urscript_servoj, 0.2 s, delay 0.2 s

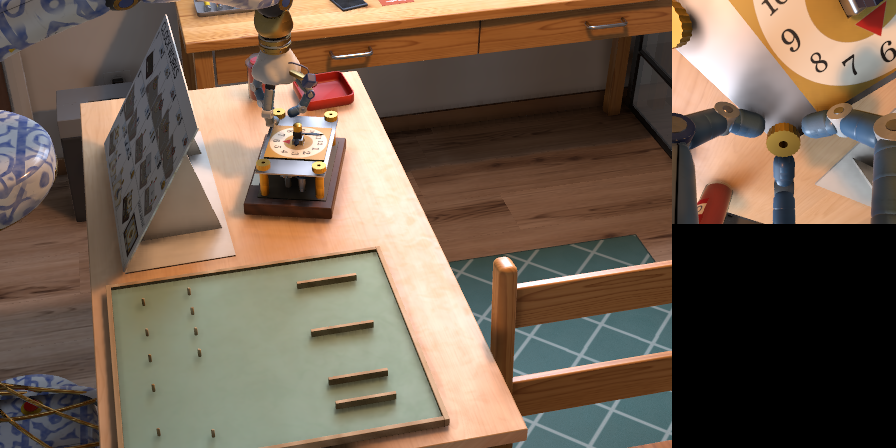R joints 1 65 35 62 -36 63 -150, 641 164 84, 0 0 -100, -100 -6 0, 32, tips 0 -25 133, 21 12 133, -21 12 132. Torso joints 583. Base. Camera 419 -1661 1183, 14 79 -59, 98 -19 -2
servoj([0.0182, 1.1380, 0.6084, 1.0801, -0.6219, 1.0949, -2.6193])
rq_move(197)
set_thumb([0.000, -0.025, 0.133])
set_index([0.021, 0.012, 0.133])
set_middle([-0.021, 0.012, 0.132])
set_torso([0.583])
set_base([0.000, 0.000, 0.0000])

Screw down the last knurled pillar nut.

servoj([0.0172, 1.1381, 0.6070, 1.0798, -0.6199, 1.0942, -2.6136])
rq_move(215)
set_thumb([0.000, -0.019, 0.133])
set_index([0.017, 0.010, 0.133])
set_middle([-0.017, 0.010, 0.133])
set_base([0.000, 0.000, -0.0002])
